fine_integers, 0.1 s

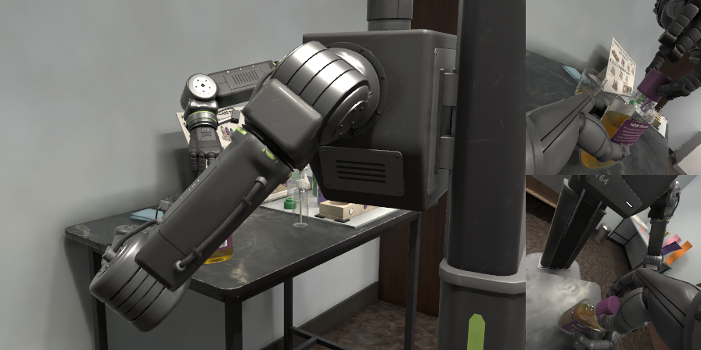R 416 -66 157, 0 2 -100, -69 72 2, 28, tips 14 18 105, 20 58 105, 6 60 106, -8 36 47, -19 35 43. L 420 -65 62, -59 -77 -22, -79 61 -3, 39, tips 12 -13 105, 17 -64 105, 4 -64 105, -11 -63 102, -24 -61 92. Base. Camera -190 805 397, 48 -85 -20, -87 -49 -1
41570,-6614,15729,-11752,29083,353,2787,1427,1817,10457,1996,5755,10519,557,5972,10592,-811,3586,4716,-1857,3506,4301,41976,-6522,6164,7902,-16716,6753,3868,1226,-1273,10469,1749,-6411,10536,369,-6391,10528,-1076,-6344,10230,-2363,-6078,9200,0,0,0

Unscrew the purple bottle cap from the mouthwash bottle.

41564,-6577,15709,-11758,29102,371,2917,1492,1878,10437,1995,5955,10519,557,6172,10592,-812,3587,4806,-1836,3508,4298,41953,-6577,6107,7910,-16713,6724,2281,2026,-6873,7169,1649,-3311,9437,369,-4691,10028,-976,-5644,10130,-2355,-5945,9194,3,-1,0
